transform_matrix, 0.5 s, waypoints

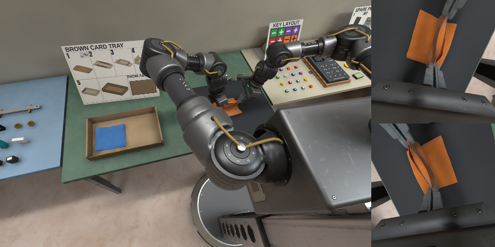R 479 -33 858, -5 26 -96, 99 -7 -7, 2. L 459 92 857, -1 -27 -96, -98 -21 7, 3. Base. Camera -16 389 1606, 47 -12 -88, -18 -98 4
right matrix: 0.090 0.995 -0.049 0.479 0.962 -0.074 0.263 -0.033 0.258 -0.071 -0.964 0.858; gripper: 0.002
left matrix: 0.218 -0.976 -0.012 0.459 -0.941 -0.207 -0.267 0.092 0.258 0.070 -0.964 0.857; gripper: 0.003
base: 0.000 0.000 0.000

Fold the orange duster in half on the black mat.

right matrix: 0.064 0.997 0.053 0.405 0.964 -0.076 0.254 -0.038 0.257 0.035 -0.966 0.854; gripper: 0.003
left matrix: 0.186 -0.979 0.084 0.385 -0.948 -0.201 -0.248 0.087 0.259 -0.033 -0.965 0.854; gripper: 0.005
